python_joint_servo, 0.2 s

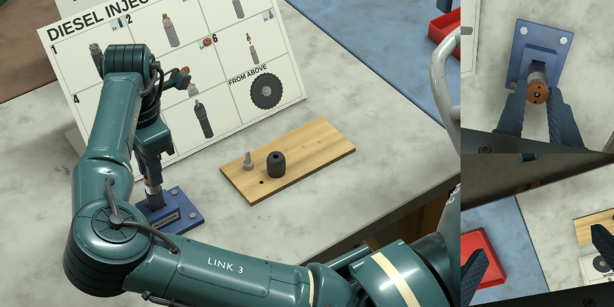R joints 144 31 -91 88 -42 115 -112, 327 -131 367, 0 0 -100, 0 100 0, 110. L joints 128 53 -123 90 -69 89 -55, 481 331 121, 0 0 -100, -100 -8 0, 22. Torso joints 257. Base. Camera -317 545 978, 64 -28 -71, -47 -88 -7
right.servo_j([2.506, 0.541, -1.593, 1.533, -0.729, 2.012, -1.959])
right.gripper.move(0.110)
left.servo_j([2.235, 0.930, -2.140, 1.579, -1.197, 1.560, -0.961])
left.gripper.move(0.022)
torso.move(0.257)
base.move(0.000, 0.000, 0.000)

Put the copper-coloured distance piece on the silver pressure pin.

left.servo_j([2.234, 0.931, -2.140, 1.576, -1.198, 1.561, -0.964])
left.gripper.move(0.019)
